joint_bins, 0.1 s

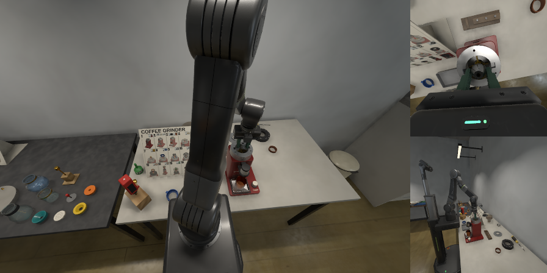R joints 28 25 108 1 44 -21, 362 -231 260, 5 -1 -100, -14 -99 0, 34. Torso joints 535. Base. Camera -89 -8 816, 69 -6 -73, -8 -100 0

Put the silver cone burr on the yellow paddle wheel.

128 128 128 128 127 128 74 128 128 128 128
